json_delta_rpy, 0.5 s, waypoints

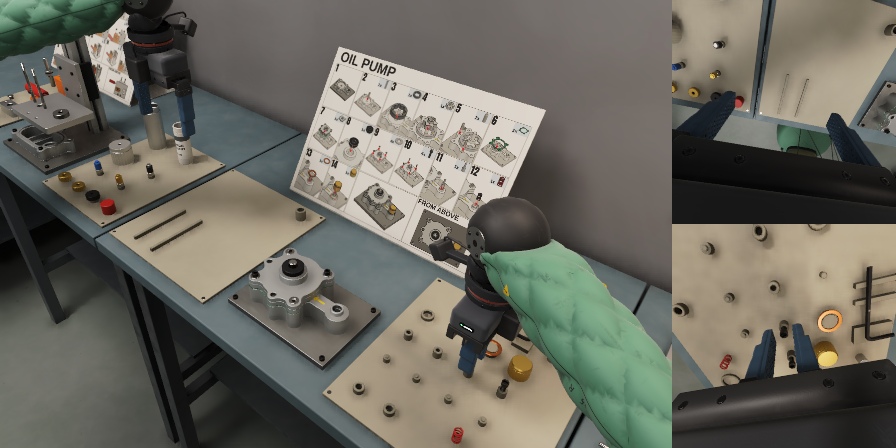R 721 -249 826, 0 0 -100, 100 0 0, 22. L 699 360 983, -1 0 -100, 0 -100 0, 110. Base. Camera 251 -380 1388, 62 50 -61, 64 -77 3

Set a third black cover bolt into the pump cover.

{"right": {"position": {"x": -0.1, "y": -0.2, "z": -3.4}, "rotation": {"roll": -0.1, "pitch": 0.1, "yaw": -0.5}, "grip": 0.17}, "left": {"position": {"x": 0.1, "y": 0.4, "z": -0.3}, "rotation": {"roll": -0.3, "pitch": -0.5, "yaw": 0.1}}, "base": {"forward": -0.5, "left": 0.0, "turn_left": 0.0}}
